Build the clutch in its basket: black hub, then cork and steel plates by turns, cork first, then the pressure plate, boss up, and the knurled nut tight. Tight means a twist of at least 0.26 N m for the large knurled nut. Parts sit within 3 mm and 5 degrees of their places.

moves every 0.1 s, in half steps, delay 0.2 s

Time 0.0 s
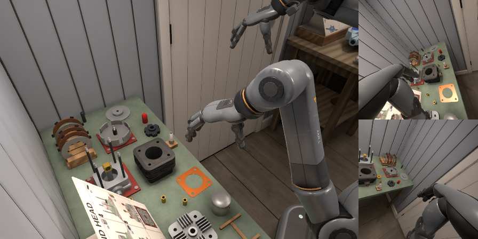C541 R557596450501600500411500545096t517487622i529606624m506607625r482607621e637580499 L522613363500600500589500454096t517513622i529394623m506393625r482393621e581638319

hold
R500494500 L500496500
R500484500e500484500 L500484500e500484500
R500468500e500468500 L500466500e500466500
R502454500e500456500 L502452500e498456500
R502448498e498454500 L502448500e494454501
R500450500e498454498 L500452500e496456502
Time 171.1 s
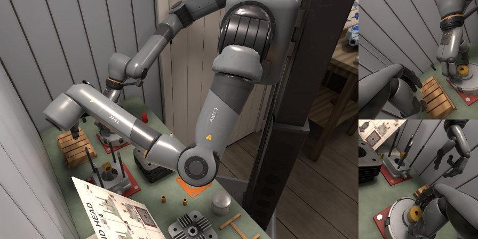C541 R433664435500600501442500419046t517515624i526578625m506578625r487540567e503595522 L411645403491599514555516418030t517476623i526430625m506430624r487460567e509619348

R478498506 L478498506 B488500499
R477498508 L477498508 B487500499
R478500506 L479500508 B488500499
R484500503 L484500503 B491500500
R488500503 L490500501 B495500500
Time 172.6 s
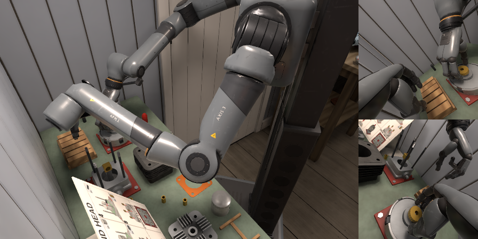C541 R433664435499600501451500413046t517515624i526578625m506578625r487540567e506591516 L411645404491599514555517418030t517476623i526430625m506430624r487460567e510617349

R502498498500464500500
R500500500500462500500
R500500500500462500500
R500498500500464500500
R500498498500464500500
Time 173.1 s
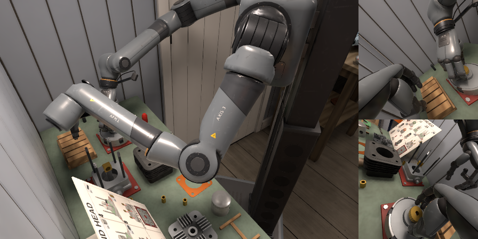C541 R434664434499600500484500401046t517515624i526578625m506578625r487540567e503590510 L411645403491599514555517418030t517476623i526430625m506430624r487460567e510617349

R500500498502470500500
R502500500502478500500
hold
hold
hold
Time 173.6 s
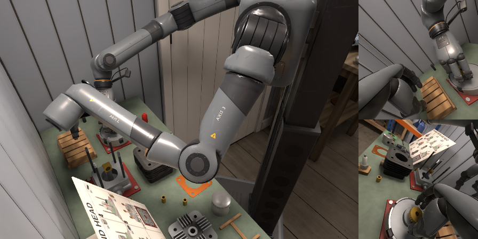C541 R434664434499600500507501400046t517515624i526578625m506578625r487540567e501589502 L411645403491599514555517418030t517476623i526430625m506430624r487460567e510617349

Rt500505500i500495500m500495500
hold
Rt500505500i499495500m500495500
Rt500505500i499494500m500495500
R500500500t500504500i499494500m500495500
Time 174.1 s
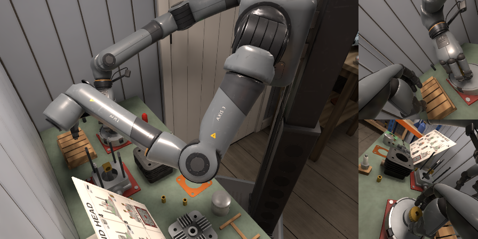C541 R434664434499600501507501400037t517519624i526573625m506573625r487540567e501589502 L411645403491599514555517418030t517476623i526430625m506430624r487460567e510617349

Rt500504500i499494500m500495500
Rt500500499i500499500m500495500
Rt500501500i500498500m500499500
Rt500507499i500495499m500498499r500500499
Rt501512498i499493498m500497498r500500497
Rt501511498m500496498
Rr500500497
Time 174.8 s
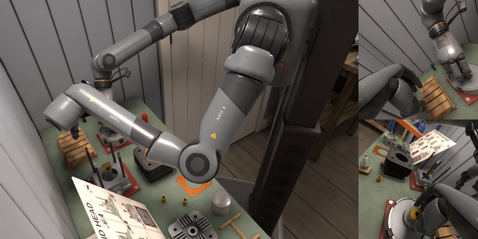C541 R434664434499600501507501400029t517523624i526569625m506568625r487540566e501589502 L411645403491599514555517418030t517476623i526430625m506430624r487460567e510617349

Rt501509498r500500497
Rr500500497
Rr500500497
hold
Rr500500497
R500500500500504500500
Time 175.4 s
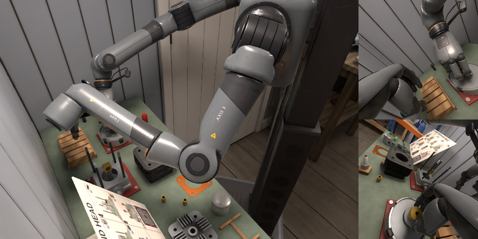C541 R434664434499600501507501400028t517523623i526569625m506568624r487540560e501589502 L411645403491599514555517418030t517476623i526430625m506430624r487460567e510617349

R500498500500514500500
R500498502500528500500r500501499e505496536
R500500502500542500500
R500500502500548500500
R500500502498550500500t502511498i499492499m500495499r500501499
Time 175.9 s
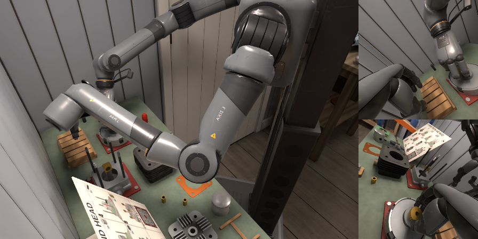C541 R434664434499600501492501400028t516523623i526569625m506568624r487541558e502589506 L411645403491599514555517418030t517476623i526430625m506430624r487460567e510617349

R500500502498550500500t502513497i499492498
R500500502500552500500r500501499
R500500502500552500500i499491498
R502500500500550500500m500494498
R500500500500550500500t501511498i499492498m500495498
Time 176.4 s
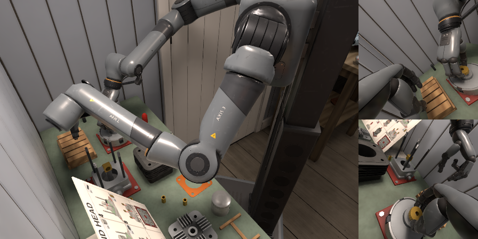C541 R434664434500600501443501418028t517524623i526569625m506567625r486542556e506590517 L411645403491599514555517418030t517476623i526430625m506430624r487460567e510617349

R500498500498550502500t502512498
R500498500500552502500t502513497i499491498
R500500500500552500500t502512497i499492498
R500500500500550500500t501510498i499493499m500496499e512530479
R500500500500550500500t502512497i499492498m500495498
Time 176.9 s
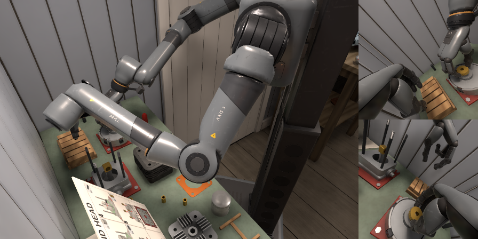C541 R434664434500600501412500452028t517524623i526569625m506567624r486543556e512601515 L411645403491599514555517418030t517476623i526430625m506430624r487460567e510617349

R500500500500550500500t502509499i499493499m500497499
R500500500500550500500
R500500500502550500500
R502500500502550500500t502511498
R502500500500550502500e499508458
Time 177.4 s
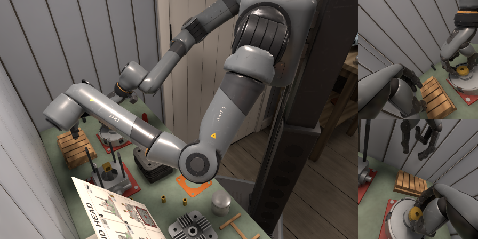C541 R434664435501600500400501493029t517523624i525569625m506567624r486543556e514607509 L411645403491599514555517418030t517476623i526430625m506430624r487460567e510617349

R500500498500550500500t501512497m500496499
R500500500502550500500t502513497i499492498
R500500500502550500500t502512498i499493498
R500500500500544500500t502510498i499494498
R500500500500534500500m500497499e493494466
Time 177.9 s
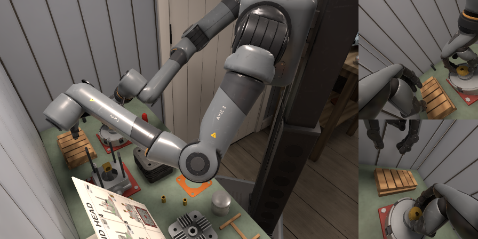C541 R434664435501600500408500539028t516523624i525569625m506567624r486543556e514609497 L411645403491599514555517418030t517476623i526430625m506430624r487460567e510617350

R500498500500520500500t502511498
R500498500500508500500t502510498
hold
hold
Rt501505499i500497499m500498499
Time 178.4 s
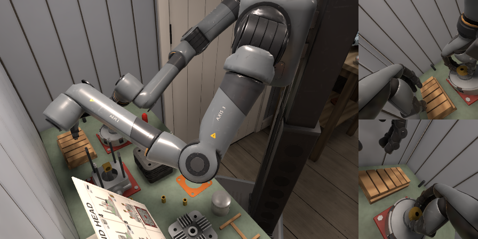C541 R434664435501600500419501558030t516522624i526569625m506567625r486543556e513609489 L411645403491599514555517418030t517476623i526430625m506430624r487460567e510617349

Rt500501500i500499500m500499500
Rt500499500i500501500m500501500
Rt500499500i500502500m500502500
Rt500498500i500502500m500503500
Rt500497500i500503500m500503500
Rt501494500i501506500m500508500r500499504
Rt501496500r500498506
Rr500498508
hold
Rr500500504
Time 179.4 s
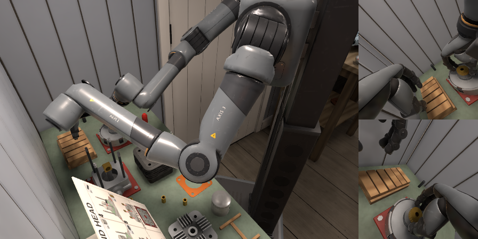C541 R434664434501600500419501558043t517516624i526576625m506576625r487541560e513609489 L411645403491599514555517418030t517476623i526430625m506430624r487460567e510617349

hold
Rt500501500
Rr500500501
hold
R500500500500494500500
R500500500500482500500
R500502500500466500500e497496540
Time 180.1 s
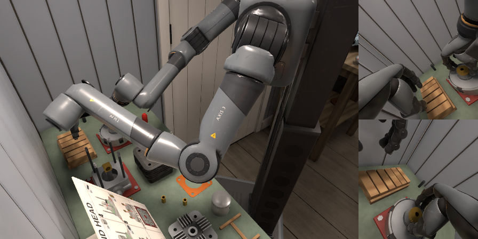C541 R434664434501600500419501558044t517517624i526577625m506577624r487540567e513609489 L411645403491599514555517418030t517476623i526430625m506430624r487460567e510617349

R500502502500452500500
R500500502500442500500
R500498502500440500500
R500498500500440500500
R500500500500440500500e494478553
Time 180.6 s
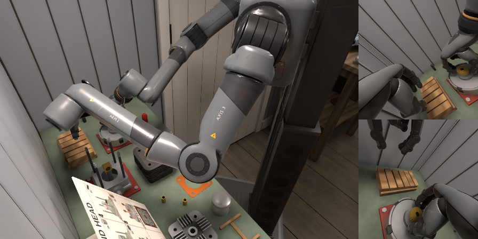C541 R434664435501600501402500521044t517517624i526577625m506577624r487540567e513608503 L411645403491599514555517418030t517476623i526430625m506430624r487460567e510617349

R500500500498440500500
R500500502498440498500
R500498502498440500500
R500498500500440500500
R500500500500440500500e476450522
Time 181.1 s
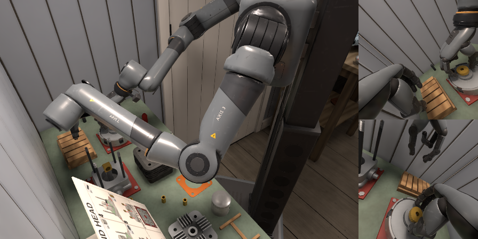C541 R434664434500600501406501466044t517517624i526577625m506577624r487540567e512601515 L411645403491599514555517418030t517476623i526430625m506430624r487460567e510617349

R498500500498440498500
R498498502498440498500
R498498502500440498500
R498500502500440500500
R500498498500440500500
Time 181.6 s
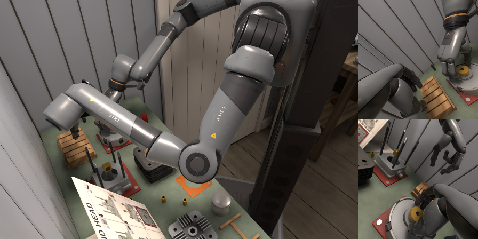C541 R434664434500600501435500424044t517517624i526577625m506577624r487540567e506590518 L411645403491599514555517418030t517476623i526430625m506430624r487460567e510617349

R500498500500440500500
R500498498500440498500
R502500498500446498500
R502500498500458500500
R502500500502472500500
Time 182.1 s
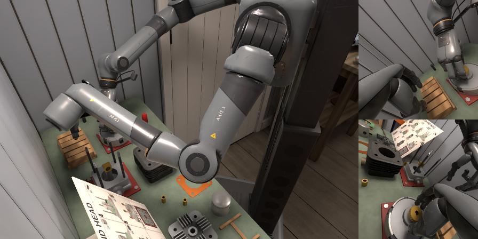C541 R433664434499600500490500400044t517517624i526577625m506577624r487540567e501586506 L411645403491599514555517418030t517476623i526430625m506430624r487460567e510617349

hold
R500498502500498500500
hold
hold
Rt500505500i500495500m500495500
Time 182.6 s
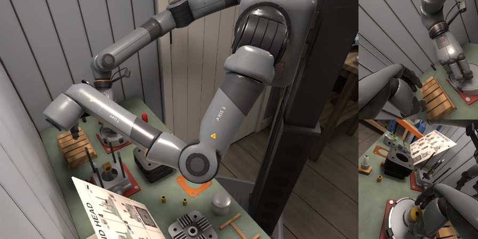C541 R434664434499600500508500400044t517517624i526577625m506577624r487540567e500587502 L411645403491599514555517418030t517476623i526430625m506430624r487460567e510617349

hold
Rt500505500i500495500m500495500
R500500500t500504500i499495500m500495500
Rt500504500i499495500m500495500
Rt500504500i500497500m500495500
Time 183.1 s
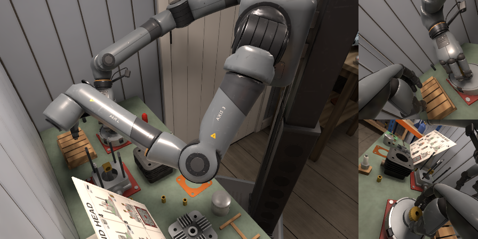C541 R434664434499600500507500400033t517522624i526572625m506572624r487540567e500587502 L411645403491599514555517418030t517476623i526430625m506430624r487460567e510617349

Rt500499500i500500499m500495500
Rt500504499i500496499m500499499
Rt501510498i500494499m500497499r500500498
Rt501511497m500497498r500500497
Rt501510498
Rt501510498i499493499m500496499r500500497
Rr500500497
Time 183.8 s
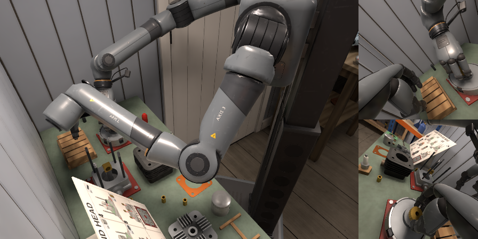C541 R434664434499600500507500400028t517524623i526570625m506568624r487540564e500587502 L411645403491599514555517418030t517476623i526430625m506430624r487460567e510617349

hold
R500500500t501511498r500500497
R500500500500506500500m500496498
R500500500500516500500r500500497
R500500500500528500500t501512497r500501497
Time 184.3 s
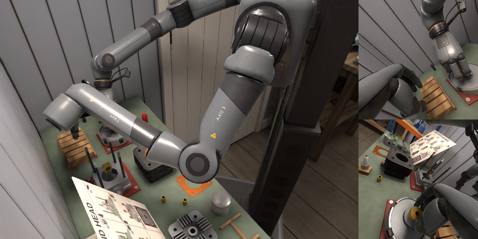C541 R434664434499600500507500400028t517524623i526569625m506568625r487540561e500587502 L411645403491599514555517418030t517476623i526430625m506430624r487460567e510617349

R498500502502540500500
R498500502500548500500m500496499
R500500500500550500500t502512498i499493498m500495499r500501499e503480540
R500500500500550500500t502513498i499492498
R498500500500550500500t502514497
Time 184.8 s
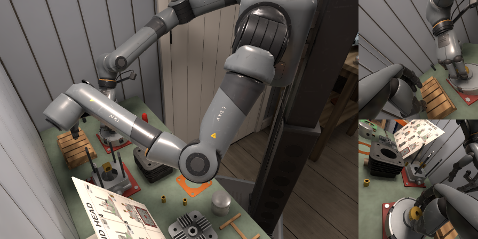C541 R434664434500600501473501404028t516524623i526569625m506568624r487541557e502584513 L411645403491599514555517418030t517476623i526430625m506430624r487460567e510618349

R500500500500550500500r500501500
R500500500500552500500
R500500500498552500500
R500500500498550502500
R500500500500550502500
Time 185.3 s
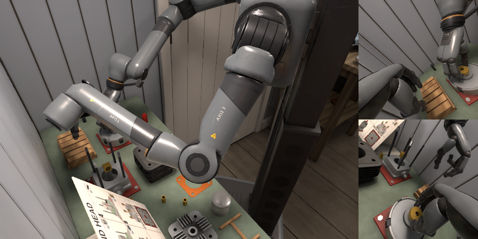C541 R434664434500600501436501423028t517524624i525569625m506567624r486543556e504585517 L411645403491599514555517418030t517476623i526430625m506430624r487460567e510618349

R500500500500552500500
R500500500500552500500
R500500500500550500500
R500500500500550500500
R500500500502550500500
